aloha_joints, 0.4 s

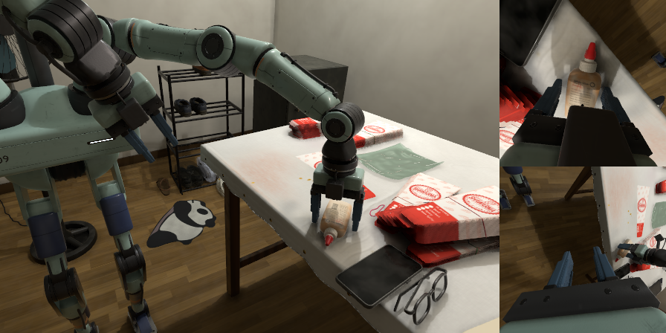R joints -22 45 12 93 -2 42 33, 372 157 211, -11 46 -88, 4 89 46, 40. L joints 32 70 8 34 -26 60 -78, 524 481 20, 7 4 -100, -83 -55 -9, 76. Torso joints 340. Camera 887 24 449, -74 47 -48, 53 85 2
[0.553, 1.218, 0.139, 0.593, -0.458, 1.042, -1.365, 0.81, -0.391, 0.789, 0.217, 1.616, -0.028, 0.727, 0.572, 0.42, 0.340]

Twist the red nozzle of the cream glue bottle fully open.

[0.553, 1.224, 0.139, 0.589, -0.458, 1.039, -1.365, 0.53, -0.391, 0.789, 0.217, 1.616, -0.028, 0.727, 0.572, 0.42, 0.340]
